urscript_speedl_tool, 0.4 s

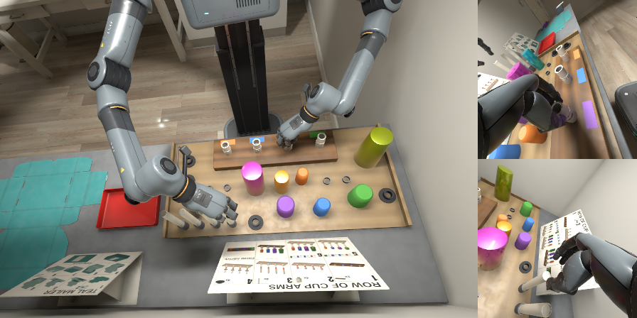R -145 688 184, 1 100 0, 91 -1 -42, 40, tips 17 19 123, 26 75 125, 6 75 125, -13 40 67. L 71 837 472, 1 100 -1, 91 0 41, 21, tips 17 -27 123, 25 -66 125, 6 -64 124, -13 -40 63. Base. Camera 948, -12 89 43, 99 14 0

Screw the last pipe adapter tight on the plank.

speedl(in_tool([0.000, 0.000, 0.000, 0.00, 0.00, 0.00]), a=5) # right
rq_move(150) # right
set_thumb([0.000, 0.000, 0.000]) # right
set_index([0.000, 0.000, 0.000]) # right
set_middle([0.000, 0.000, 0.000]) # right
set_ring([0.000, 0.000, 0.000]) # right
speedl(in_tool([0.002, -0.002, 0.000, 0.01, -0.01, 1.96]), a=5) # left
rq_move(237) # left
set_thumb([0.000, 0.000, 0.000]) # left
set_index([0.000, 0.000, 0.000]) # left
set_middle([0.000, 0.000, 0.000]) # left
set_ring([0.000, -0.001, -0.008]) # left
set_base([0.000, 0.000, 0.000])
